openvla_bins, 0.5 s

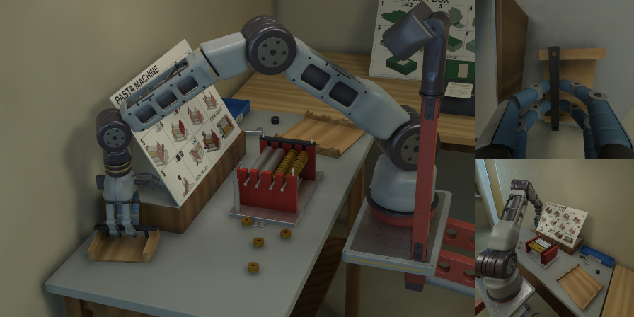R -259 157 1730, 4 87 49, -11 49 -86, 11, tips 18 -13 146, 18 14 146, -18 13 147, -18 -14 147. Base. Camera 976, -5 -89 -46

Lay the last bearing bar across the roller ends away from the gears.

174 91 83 125 138 133 0 128 134 125 128 119 124 128 119 123 128 136 123 128 128 128
